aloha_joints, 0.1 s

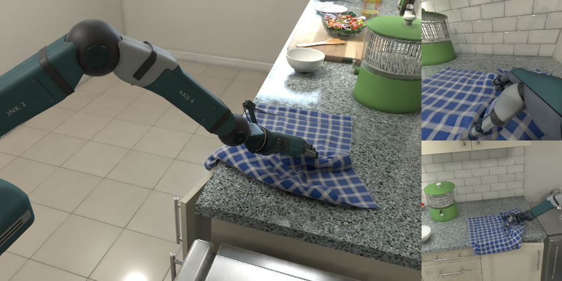R joints 50 54 82 -14 55, 576 -568 927, 70 -7 -71, -3 -100 7, 96, tips 15 -10 124, 21 103 125, 5 100 126. Torso joints 631. Camera -310 -640 1523, 79 27 -55, 33 -94 1
[0.881, 0.943, 1.423, -0.241, 0.962, 1.00, 0.015, -0.010, 0.124, 0.021, 0.103, 0.125, 0.005, 0.100, 0.126, 0.631]

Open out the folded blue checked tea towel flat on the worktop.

[0.912, 0.984, 1.342, -0.194, 0.962, 1.00, 0.015, -0.010, 0.123, 0.021, 0.103, 0.125, 0.003, 0.104, 0.126, 0.631]
